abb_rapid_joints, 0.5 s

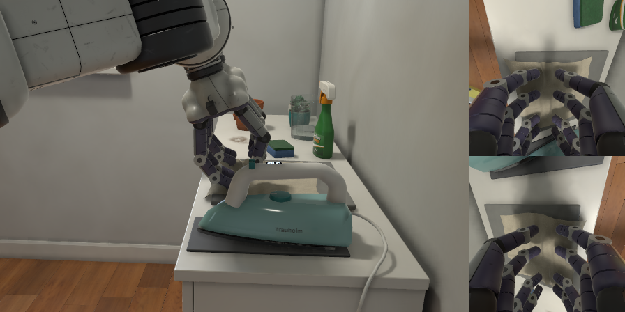R joints 104 1 -101 68 -94 87 97, 851 23 856, 30 -18 -94, -81 47 -35, 38, tips 30 -30 235, 29 34 235, -29 32 235, -29 -30 234. L joints 98 27 -93 75 -89 72 18, 929 159 858, 30 -20 -94, 81 -47 35, 34, tips 30 30 234, 29 -29 234, -29 -29 234, -29 29 234. Torso joints 473. Camera 330 -857 1201, 47 83 -29, 87 -49 2
T_ROB_R: MoveAbsJ [103.9,1.0,-101.3,68.1,-93.8,87.5,96.9], vmax, fine, tool0;
T_ROB_R: g_MoveTo 38.4;
T_ROB_R: Set_thumb [29.6,-30.5,234.5];
T_ROB_R: Set_index [29.5,33.5,235.2];
T_ROB_R: Set_middle [-29.5,32.3,235.2];
T_ROB_R: Set_ring [-29.5,-29.7,234.1];
T_ROB_L: MoveAbsJ [97.9,26.7,-92.7,75.0,-89.2,72.3,18.5], vmax, fine, tool0;
T_ROB_L: g_MoveTo 33.7;
T_ROB_L: Set_thumb [29.6,30.3,234.1];
T_ROB_L: Set_index [29.5,-28.9,234.0];
T_ROB_L: Set_middle [-29.5,-29.0,234.3];
T_ROB_L: Set_ring [-29.5,28.9,234.3];
Set_torso [472.9];

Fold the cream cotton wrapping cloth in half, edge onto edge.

T_ROB_R: MoveAbsJ [100.7,0.5,-96.1,52.1,-84.7,90.8,80.3], vmax, fine, tool0;
T_ROB_R: g_MoveTo 44.2;
T_ROB_R: Set_thumb [29.6,-34.7,234.5];
T_ROB_R: Set_index [29.5,34.7,234.8];
T_ROB_R: Set_middle [-29.5,34.7,234.4];
T_ROB_R: Set_ring [-29.5,-34.7,234.1];
T_ROB_L: MoveAbsJ [98.7,9.9,-93.7,45.2,-82.3,87.6,6.1], vmax, fine, tool0;
T_ROB_L: g_MoveTo 43.7;
T_ROB_L: Set_thumb [29.6,35.2,233.9];
T_ROB_L: Set_index [29.5,-34.4,234.0];
T_ROB_L: Set_middle [-29.5,-34.6,234.3];
T_ROB_L: Set_ring [-29.5,34.4,234.3];
